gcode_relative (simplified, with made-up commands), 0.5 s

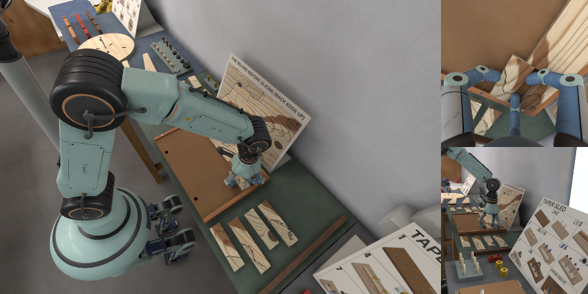R 406 -111 19, -5 0 -100, 99 14 -5, 42, tips 0 -33 133, 23 15 132, -23 15 132. Base. Camera 209 -352 693, 23 49 -84, 90 -44 0

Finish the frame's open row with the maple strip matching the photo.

G91 G1 X0.5 Y-0.1 Z10.3 A0.7 B-5.6 C0.1 S58.9
M100 (thumb) 0.0 -10.9 8.1
M100 (index) 7.7 7.9 7.3
M100 (middle) -9.2 7.7 8.3
